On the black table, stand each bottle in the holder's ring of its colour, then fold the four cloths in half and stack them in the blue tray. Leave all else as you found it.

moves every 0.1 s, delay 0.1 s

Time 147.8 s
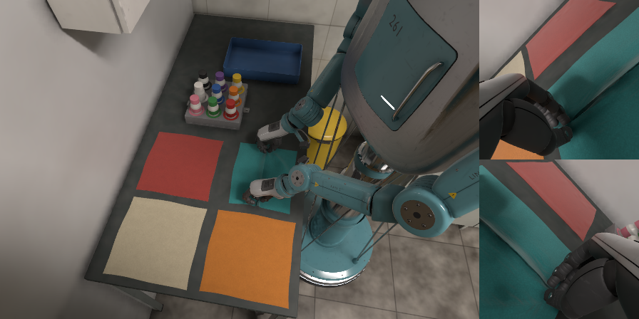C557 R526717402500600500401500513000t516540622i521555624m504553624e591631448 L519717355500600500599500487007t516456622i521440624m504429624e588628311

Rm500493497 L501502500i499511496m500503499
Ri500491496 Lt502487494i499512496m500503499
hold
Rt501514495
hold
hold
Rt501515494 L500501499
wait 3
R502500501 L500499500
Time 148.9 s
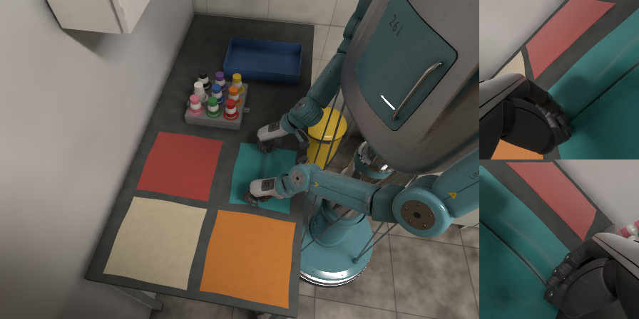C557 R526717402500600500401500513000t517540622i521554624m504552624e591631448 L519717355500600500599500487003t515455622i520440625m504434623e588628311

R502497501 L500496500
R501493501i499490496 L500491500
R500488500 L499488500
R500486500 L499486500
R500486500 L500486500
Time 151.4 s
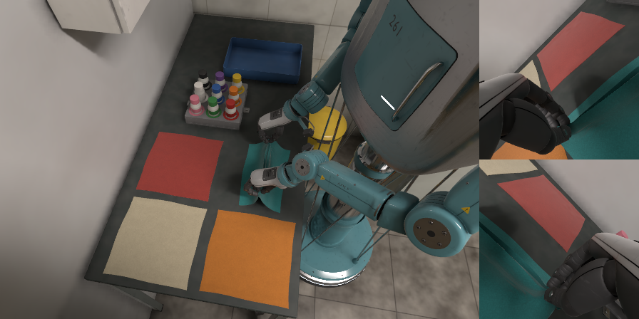C557 R526701402500600500401500513000t516541623i520554624m503549624e595630453 L519701355500600500599500487002t515454622i520440625m504434623e591628302

R500478501e500498508 L500479500e498497491
R500475500e499498508 L499475500e497497490
R500473499 L499473499e497497490
R498472496 L498471496e497496489
R496471492 L496470493e496494487
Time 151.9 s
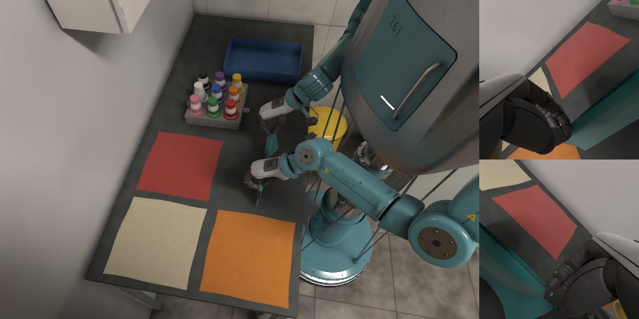C557 R526688402500600500401500513000t516541623i520554624m503549624e595629456 L519688355500600500599500487002t515454622i520440625m504434623e591626297

R493472486 L493473487
R490476481 L490477481
R488481476500501500500 L488482477500501500500
R489486473500502500500e478506478 L485485474500502500500
R489488472500503500500e469504482 L484488473500503500500
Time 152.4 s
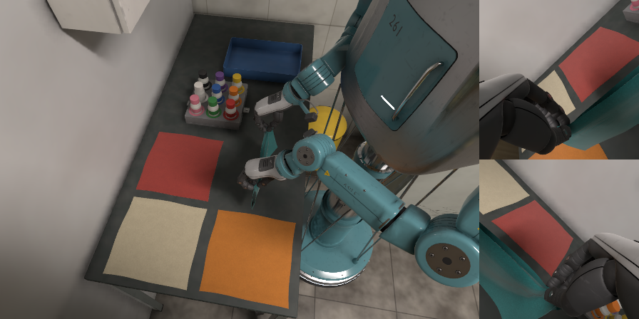C557 R522676393500600500401500514000t516541623i520554624m503549624e591631450 L514676346500600500599500486002t515454622i520440625m504434623e588623289

R489489472500503500500e468502481 L483489473500503500500
R489489473500504500500e476501475 L483489474500504500500
R489489472500504500500 L483489473500504500500
R489489471500503500500 L483489473500503500500
R489489471500503500500 L483489473500503500500
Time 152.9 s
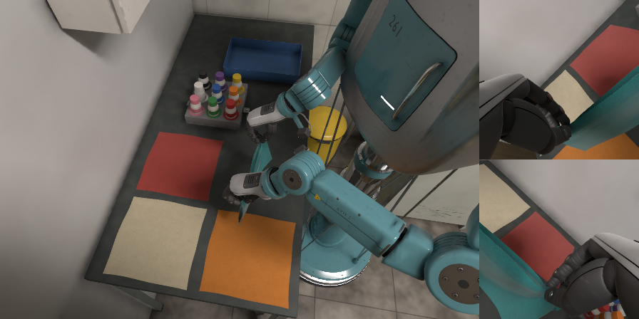C557 R516670378500600500402500521000t516541623i520554624m503549624e578632437 L506670332500600500598500479002t515454622i520440625m504434623e585616279

R489489472500503500500 L484489473500504500500
R489488472500503500500e478493474 L484489473500504500500
R489488471500503500500e470490479 L483489473500503500500
R489489472499504500500e467487480 L483489473500503500500
R489490473499504500500e470486479 L484489475500503500500
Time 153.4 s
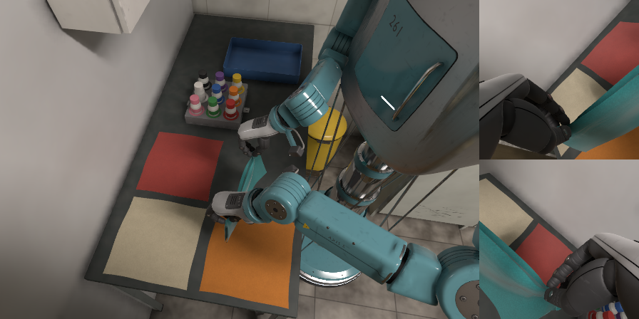C557 R510664363500600501404500526000t516541623i520554624m503549624e568629422 L497664318500600500596500473002t515454622i520440625m504434623e581608272

R490490474500503500500e474485478 L485490475500503500500
R491490475500503500500e478485478 L486490477500503500500
R492490477e480485480 L487491479500503500500
R492492480499502500500e482485483 L488492482500503500500
R493493483500502499500e484485485 L490494484
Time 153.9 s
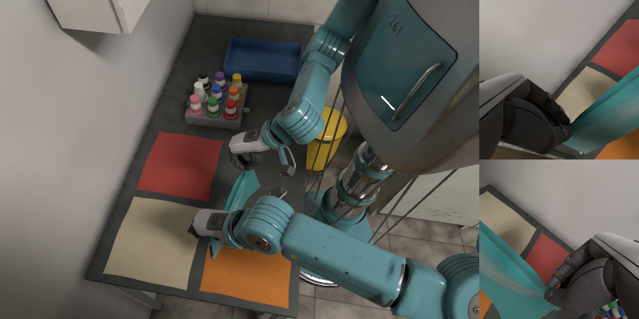C557 R505659350500600501405500532000t516541623i520554624m503549624e555621411 L490659306500600500595500468002t515454622i520440625m504434623e577601268

R494494486500502499500e486487487 L492494486500501500500
R496495488e490490490 L493495489500501500500
R497496491499501500500e493492492 L494496492500501500500
R497497493e494493495 L496498494500501500500
Re495495497
